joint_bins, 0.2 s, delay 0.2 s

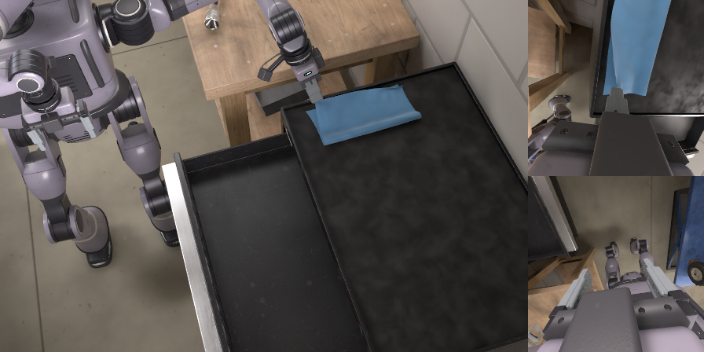R joints 125 -2 -87 79 -56 97 -95, 336 63 1140, 0 0 -100, 0 -100 0, 94. L joints 88 106 -72 105 81 -91 89, 315 616 1026, 24 24 -94, 97 0 25, 0. Torso joints 354. Camera 1153 313 2187, -50 10 -86, 27 96 -5

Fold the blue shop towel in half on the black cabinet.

128 128 128 128 128 128 128 255 128 132 126 132 127 134 130 0 128
